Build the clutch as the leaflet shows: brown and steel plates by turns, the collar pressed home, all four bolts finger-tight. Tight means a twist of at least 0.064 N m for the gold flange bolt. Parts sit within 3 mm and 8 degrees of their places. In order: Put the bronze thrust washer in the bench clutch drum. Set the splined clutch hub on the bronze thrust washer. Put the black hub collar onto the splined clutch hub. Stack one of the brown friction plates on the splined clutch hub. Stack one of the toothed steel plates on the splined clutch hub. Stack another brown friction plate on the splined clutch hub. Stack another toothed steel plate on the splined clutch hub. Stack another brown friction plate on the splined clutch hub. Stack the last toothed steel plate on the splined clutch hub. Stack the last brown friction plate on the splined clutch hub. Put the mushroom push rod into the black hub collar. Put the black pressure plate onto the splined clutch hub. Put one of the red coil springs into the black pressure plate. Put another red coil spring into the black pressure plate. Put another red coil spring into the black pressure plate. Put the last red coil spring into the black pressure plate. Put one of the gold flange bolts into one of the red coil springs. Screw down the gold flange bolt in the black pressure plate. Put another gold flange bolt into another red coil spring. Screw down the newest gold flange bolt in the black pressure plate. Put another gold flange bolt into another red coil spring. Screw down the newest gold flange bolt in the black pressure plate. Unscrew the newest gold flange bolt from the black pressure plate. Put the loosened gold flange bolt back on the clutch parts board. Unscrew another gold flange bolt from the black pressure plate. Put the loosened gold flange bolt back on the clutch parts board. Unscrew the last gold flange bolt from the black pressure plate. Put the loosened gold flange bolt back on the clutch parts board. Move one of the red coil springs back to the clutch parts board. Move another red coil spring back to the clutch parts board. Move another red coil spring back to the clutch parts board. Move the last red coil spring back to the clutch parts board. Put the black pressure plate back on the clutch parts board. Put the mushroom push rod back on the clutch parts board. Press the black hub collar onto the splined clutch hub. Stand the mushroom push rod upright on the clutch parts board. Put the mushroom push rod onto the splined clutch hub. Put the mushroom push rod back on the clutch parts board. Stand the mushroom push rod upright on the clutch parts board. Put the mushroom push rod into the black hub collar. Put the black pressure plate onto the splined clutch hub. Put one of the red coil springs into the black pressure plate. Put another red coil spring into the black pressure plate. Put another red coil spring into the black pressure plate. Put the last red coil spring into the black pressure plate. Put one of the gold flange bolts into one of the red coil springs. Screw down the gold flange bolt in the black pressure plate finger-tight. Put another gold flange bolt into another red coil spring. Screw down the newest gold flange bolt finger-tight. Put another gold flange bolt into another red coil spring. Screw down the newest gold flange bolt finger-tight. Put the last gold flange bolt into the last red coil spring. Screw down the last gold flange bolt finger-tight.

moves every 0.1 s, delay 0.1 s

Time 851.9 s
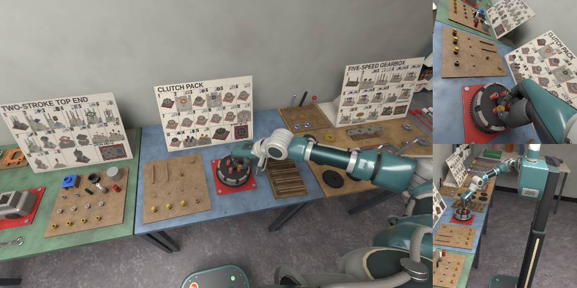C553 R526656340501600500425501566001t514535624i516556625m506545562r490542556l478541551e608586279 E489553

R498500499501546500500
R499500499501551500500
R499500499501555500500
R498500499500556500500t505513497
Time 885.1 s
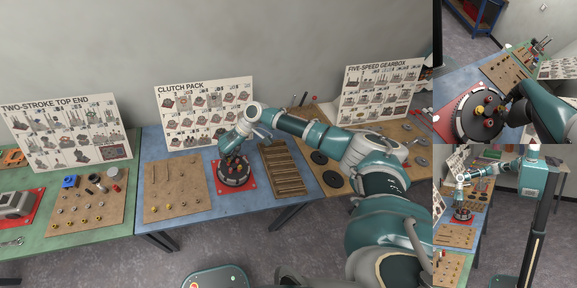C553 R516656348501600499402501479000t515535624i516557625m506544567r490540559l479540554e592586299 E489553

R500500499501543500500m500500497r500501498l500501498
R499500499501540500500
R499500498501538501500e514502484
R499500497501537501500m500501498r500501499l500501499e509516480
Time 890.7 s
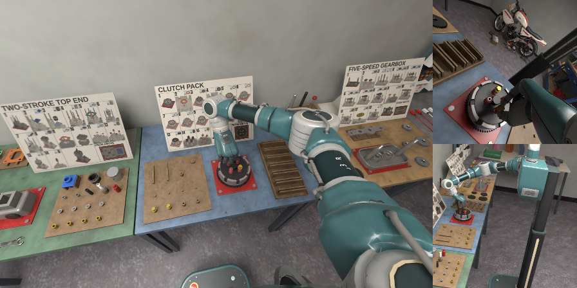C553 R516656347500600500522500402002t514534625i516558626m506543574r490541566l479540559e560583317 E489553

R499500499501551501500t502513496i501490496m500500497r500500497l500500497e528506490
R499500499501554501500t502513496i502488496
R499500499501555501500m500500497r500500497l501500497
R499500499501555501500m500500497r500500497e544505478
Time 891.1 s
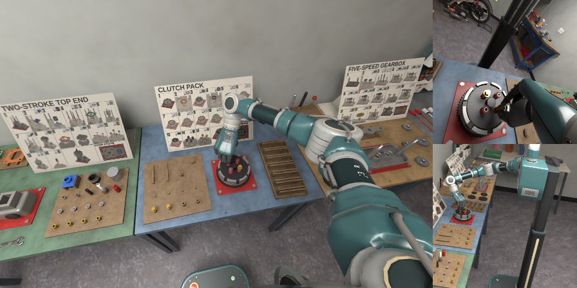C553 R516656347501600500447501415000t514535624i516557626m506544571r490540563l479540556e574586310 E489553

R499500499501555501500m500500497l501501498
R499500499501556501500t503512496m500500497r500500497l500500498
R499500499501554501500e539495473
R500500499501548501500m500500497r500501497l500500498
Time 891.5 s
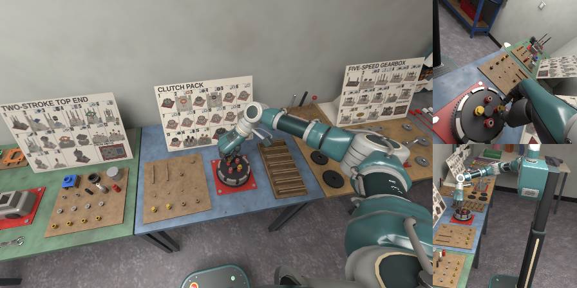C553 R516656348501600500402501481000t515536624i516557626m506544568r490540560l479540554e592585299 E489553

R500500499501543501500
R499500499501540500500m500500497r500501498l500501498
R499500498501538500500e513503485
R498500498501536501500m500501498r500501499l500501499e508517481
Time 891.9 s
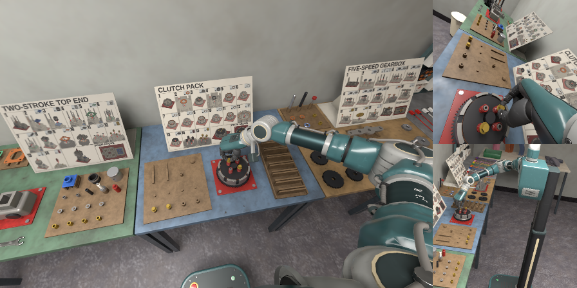C553 R516656348501600499406501534000t515536624i516557626m506544565r490541557l478541552e599583294 E489553

R498500498501538501500e502531476
R498500498501543500500e492545472
R498499499501548500500m500500499r499501499e482552473
R499499499500552500500
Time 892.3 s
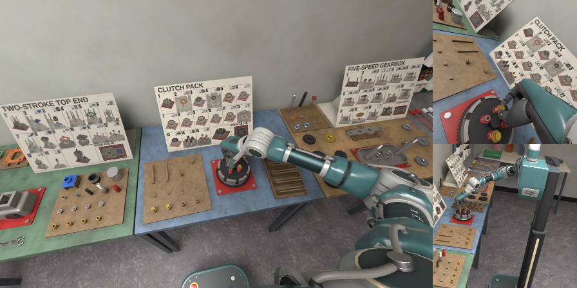C553 R516656348500600500449500586001t515535624i516557626m506545563r490542556l478541551e597601282 E489553

R499500499500555500500
R499500499501556500500
R498499499501556499500
R498499499500556499500
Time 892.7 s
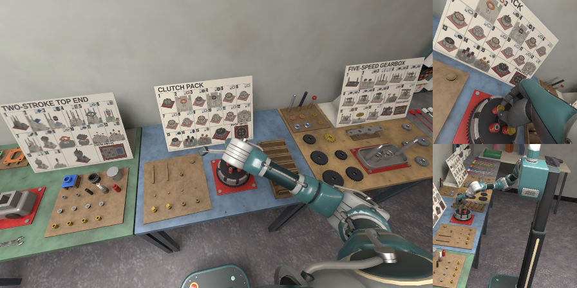C553 R516656348499600500518500598001t515535624i516557626m506545563r490543556l478541551e585614279 E489553

R498499499500553499500e443520508
R498499498500533499500
R498499498499512499500
Rt504512497
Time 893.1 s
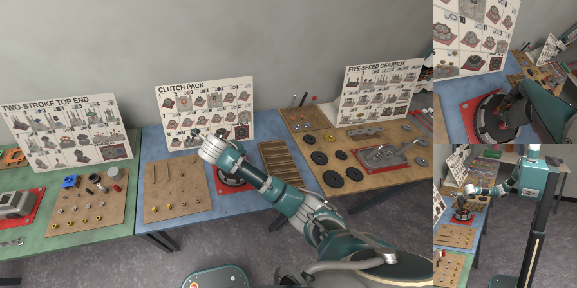C553 R517656348500600500571500570001t514535624i516557626m506545563r490543556l478541551e565623281 E489553

hold
Rt503509497i501492497
R499499498500497500500t500503499i500497499
R499499498500491500500t499499500i500501500
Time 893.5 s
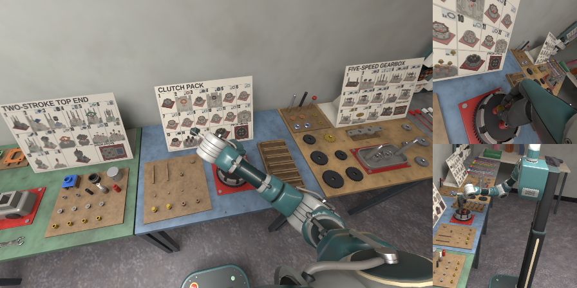C553 R516656348500600500570500571001t515535624i516558626m506545563r490543556l478541551e564623281 E489553

R500499498500474500500t499498500
R500498499500457499500t500498500i500501500
R500498499500448499500t500497500i500501500e555474497
R499499498500446500500t500495500i499506500m500500502r500499501l500499501
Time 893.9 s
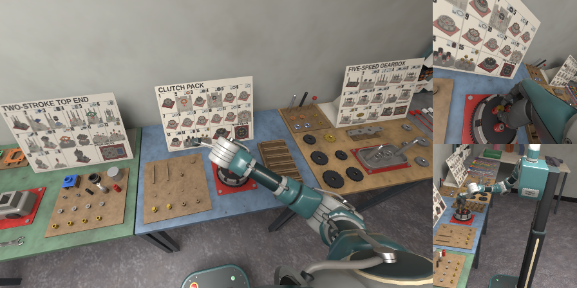C553 R516656348501600500523500597005t514532625i516560626m506545563r490543556l478541551e581617280 E489553

R499499499499445501500i499506499r501497503l500499504
R498499499499446500500t500499500i499503499m500499507r500498506l500499503
R499499499500448500500m500499504l501499506e531459510
R498499498500449501500t501501500m500499506r500500503e525452520
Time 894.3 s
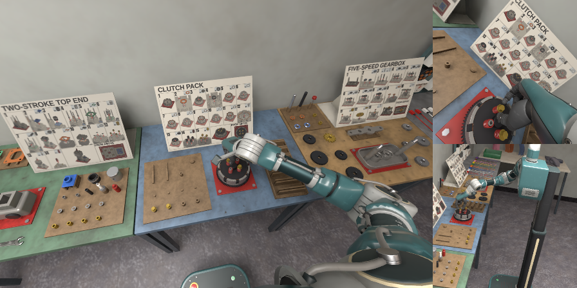C553 R515656347502600500446501584010t514529625i515565625m506544568r490540561l478540555e597602282 E489553

R500499499499454501500i500499500m500500505r500500502l501499504e516451526
R501499501499460501500m500500505r500500502e506458526
R501499501499463501500m500500502r500500502
R501499500500463501500m500500501r500500502
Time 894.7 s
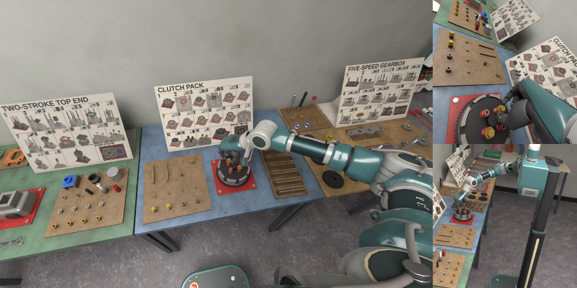C553 R516656348502600500407502537009t515530625i515564625m506543573r490540564l479539559e600585292 E489553

R499498498500461501500r500500502
R499498499499458500500
R498499500499453500500
R498500499500448500500e464503527
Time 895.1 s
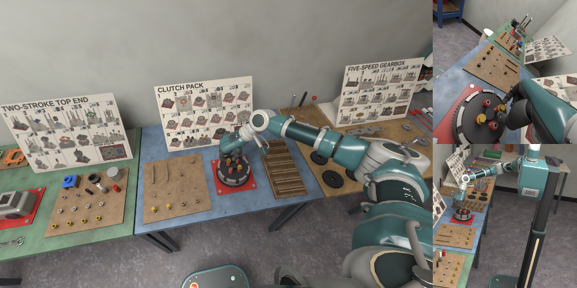C553 R516656348500600500403500476009t515530625i515564625m507543574r490540566l479539559e591587299 E489553

R499499499500446499500
R499499499499446499500
R499499498499446499500e454493527
R500499499500446498500
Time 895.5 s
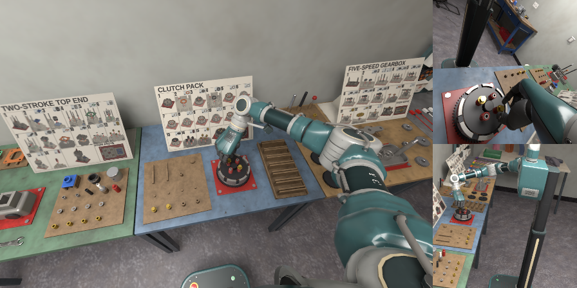C553 R515656347499600500450499413009t515530625i515564625m507543574r490540566l479539559e574586310 E489553

R501499500501446498500
R500500499500446498500e463492514
R500500499500446498500
R500500499500453498500
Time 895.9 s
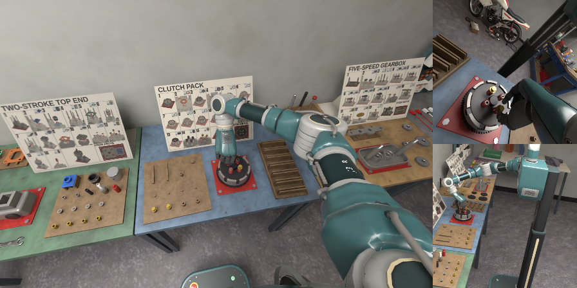C553 R516656347499600500527500404009t515530625i515564625m507543574r490540566l479539559e560583317 E489553

R500500499500472498500
hold
hold
hold
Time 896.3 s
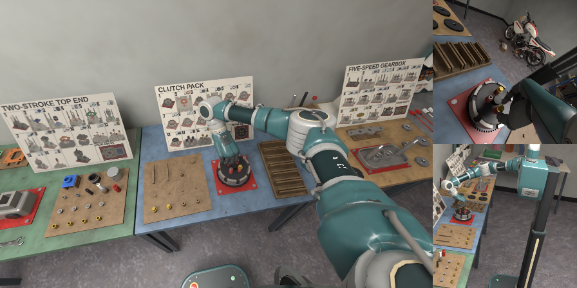C553 R516656347500600499550499413009t515530625i515564625m507543574r490540566l479539559e557582318 E489553

R499500499501501500500t500505500i500497500
R500500499501503500500t500506500i501496500
R500499499500505500500i501495500
R500499499500508500500t500505500i501495500e500498501
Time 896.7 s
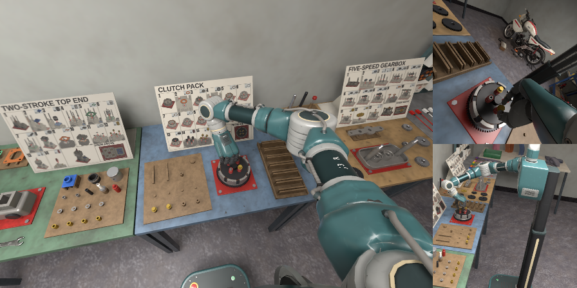C553 R516656347500600500546500411003t515534625i516561625m507543574r490540566l479539559e557582318 E489553

R499500498500517500500t500500499i500496500
R499500499501529500500t500502499i500499500
R500500499501542500500t501506498i501495498r500500499
R500500499501551501500t501511497i501492497m500500497r500500497l500500498e527508490
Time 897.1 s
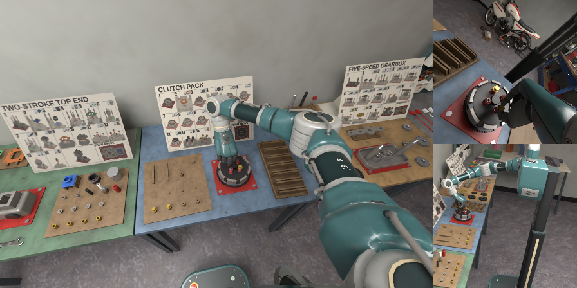C553 R516656347501600500507500400001t514535624i516559626m507543574r490540566l479539559e562584316 E489553

R499500499500554501500t502513496i501489496l501500497
R499500499500555501500m500500497r500500497
R499500499501555501500m500500497r500500497l501501497e544504478
R499499499501556501500m500500497r500500497
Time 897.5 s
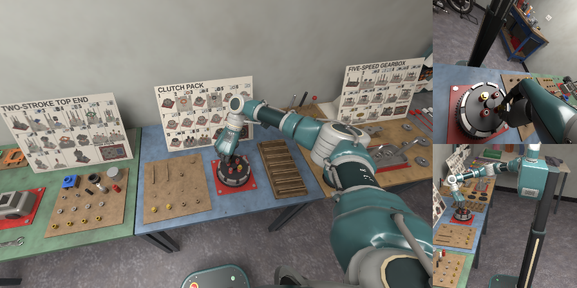C553 R516656347501600500440500420000t514536624i516558625m507543571r490540563l479539557e573586311 E489553

R499499499501556501500m500500497r500500497l500500498
R499500499501554501500m500500497r500501497l500500498e541495473
R499500499502549501500
R499500499502543501500m500500497r500501498l500501498
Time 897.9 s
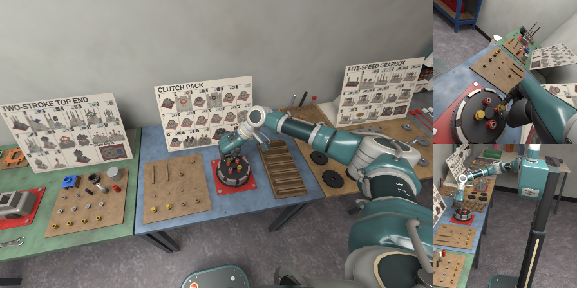C553 R516656348501600500400501497000t515536624i516558625m507544566r490540558l479540553e594585298 E489553

R499500499501540501500
R499500499500538501500e513502485
R498500498500537501500t502511497m500501498r500501499l500501499e508516481
R497500498501538500500e502530477
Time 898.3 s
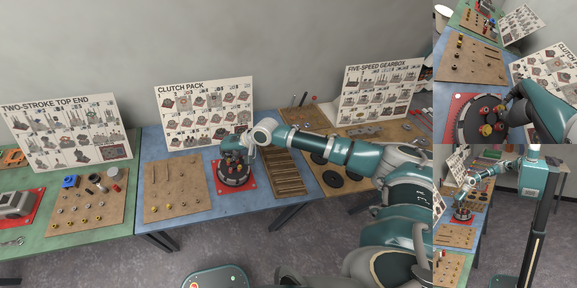C553 R516656348500600499411501545000t515536624i516558625m507544564r490541557l479540552e600584293 E489553

R497499498501542500500e493544473
R498499499501547500500r499501499l500501499e483552472
R499499500501552500500
R499499500501555500500
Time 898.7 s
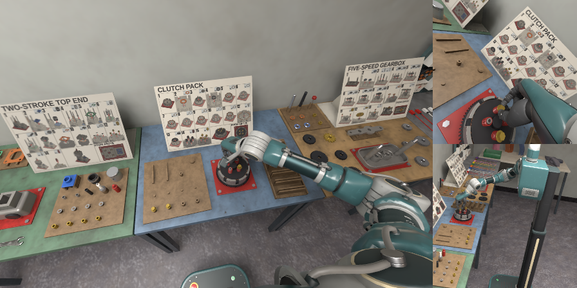C553 R516656348500600500465500594001t514536624i516558625m507545563r490542556l478542551e594605280 E489553

R499499500501556500500
R499499499500556500500
R499499499500556500500
R498499499500554499500e442522508
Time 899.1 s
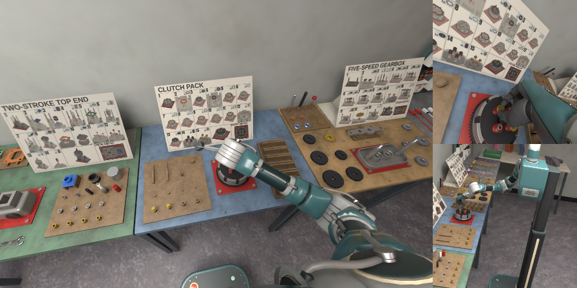C553 R516656348499600500545500589001t514535624i516558625m507545563r490542556l478542551e574621279 E489553

R498499498500536498500
hold
hold
R499499498499497500500t503510497i501492497r500501500
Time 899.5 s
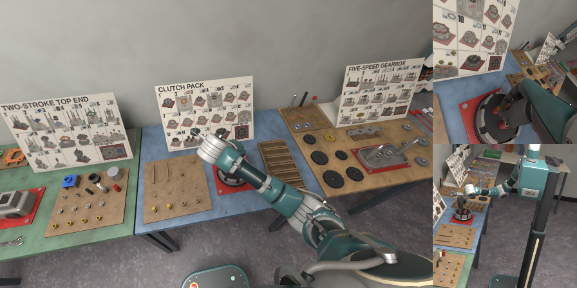C553 R516656348500600501571499570001t514536624i516558625m507545563r490542556l478542551e564624281 E489553

R499499498499492500500t501504499i501497499
R500498499500474499500t499500500i500501500r500499500
R499498499500456499500t499499500i500501500r500499500
R500498499500448500500t500498500i500501500e555473496
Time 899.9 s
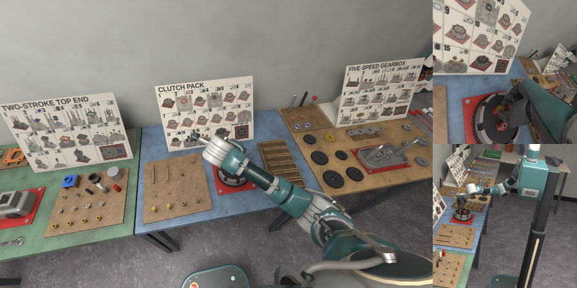C553 R516656348501600500541500591003t514534625i516560625m507545563r490542556l478542551e575620280 E489553

R500499498499446500500t500498500i500502500
R499499498499446500500t499496500i499504500
R498500498499446500500
R498500499500447501500t500497500i500502500m500500502r500500501l500499501e532459511
